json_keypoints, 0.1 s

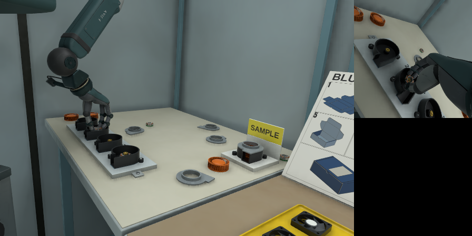R 314 -62 44, 1 0 -100, 96 -29 1, 22, tips 15 27 124, 24 63 125, 6 64 125. Base. Camera -354 -562 286, 92 31 -24, 33 -94 5
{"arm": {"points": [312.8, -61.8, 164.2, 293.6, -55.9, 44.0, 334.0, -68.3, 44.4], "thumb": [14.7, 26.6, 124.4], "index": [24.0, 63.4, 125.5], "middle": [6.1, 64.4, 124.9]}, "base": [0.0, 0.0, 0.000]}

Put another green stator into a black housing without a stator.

{"arm": {"points": [313.3, -61.9, 163.9, 292.7, -55.6, 43.7, 335.5, -68.7, 44.0], "thumb": [14.8, 24.5, 124.5], "index": [24.0, 65.4, 125.6], "middle": [6.0, 66.4, 124.9]}}
